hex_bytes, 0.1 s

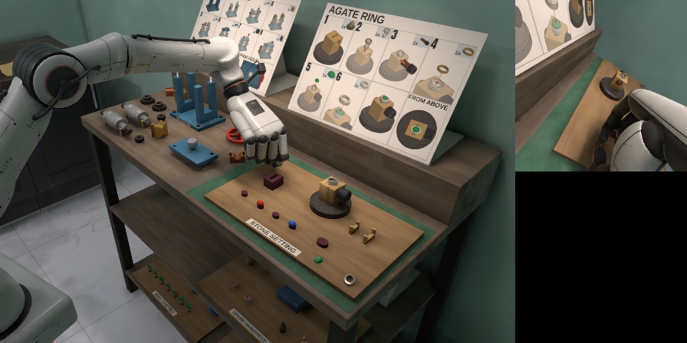R 23 610 952, 4 100 2, 64 -1 -77, 0, tips 25 50 154, 27 79 157, 9 63 92, -14 59 82, -31 59 74. Camera 641, 0 55 83, 100 0 0

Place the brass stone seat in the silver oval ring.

80D84C7857F487F742FF4800800800800800800800800800800800800800800800
